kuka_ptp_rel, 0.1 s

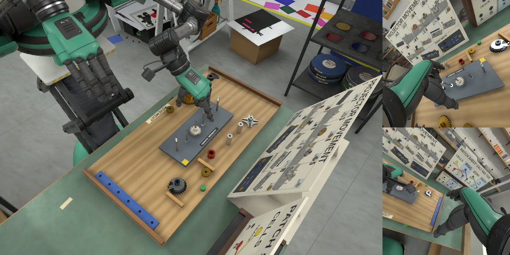R joints 98 44 -58 124 -107 108 -110, 418 -106 325, 0 0 -100, 100 0 0, 96, tips 15 -12 123, 21 106 124, 4 106 125, -13 107 122, -28 104 102. L joints 58 37 -55 115 29 -100 69, 507 116 108, 1 1 -100, -97 -24 -1, 70, tips 15 10 123, 16 -105 124, 6 -43 77, -10 -40 66, -21 -39 60. Torso joints 277. Base. Camera 875 -282 724, -43 44 -79, 71 70 1

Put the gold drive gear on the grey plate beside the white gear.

L: GRIP(71.5)
L: SET_middle({middle_x -0.6, middle_y -0.9, middle_z -1.8})
